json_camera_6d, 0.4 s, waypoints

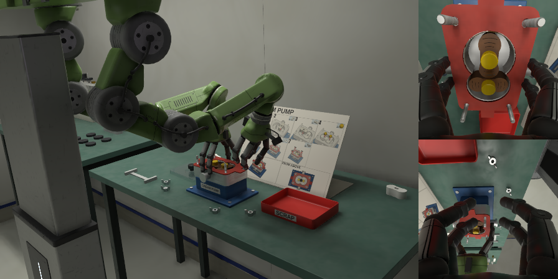R 121 65 1274, -19 83 53, -73 25 -64, 35, tips 18 -25 147, 18 26 147, -18 25 146, -18 -26 147. L 37 88 1461, 7 96 29, 73 -24 64, 114, tips 19 66 148, 18 -64 148, -18 -64 148, -18 64 148. Base. Camera 1465, -7 -96 -29
{"right": {"position": [0.121, 0.065, 1.274], "rotation": [0.661, 0.508, -0.553, -0.726, 0.246, -0.642], "gripper": 0.035, "thumb": [0.018, -0.025, 0.147], "index": [0.018, 0.026, 0.147], "middle": [-0.018, 0.025, 0.146], "ring": [-0.018, -0.026, 0.147]}, "left": {"position": [0.037, 0.088, 1.461], "rotation": [-0.682, -0.165, 0.713, 0.728, -0.244, 0.640], "gripper": 0.114, "thumb": [0.019, 0.066, 0.148], "index": [0.018, -0.064, 0.148], "middle": [-0.018, -0.064, 0.148], "ring": [-0.018, 0.064, 0.148]}, "base": [0.000, 0.000, 0.000]}

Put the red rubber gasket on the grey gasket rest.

{"right": {"position": [0.121, 0.065, 1.274], "rotation": [0.661, 0.508, -0.553, -0.726, 0.246, -0.642], "gripper": 0.035, "thumb": [0.018, -0.026, 0.147], "index": [0.018, 0.026, 0.146], "middle": [-0.018, 0.026, 0.146], "ring": [-0.018, -0.026, 0.146]}, "left": {"position": [0.037, 0.081, 1.459], "rotation": [-0.681, -0.165, 0.713, 0.729, -0.245, 0.640], "gripper": 0.093, "thumb": [0.019, 0.043, 0.150], "index": [0.018, -0.029, 0.150], "middle": [-0.018, -0.029, 0.151], "ring": [-0.018, 0.029, 0.150]}, "base": [0.000, 0.000, 0.000]}
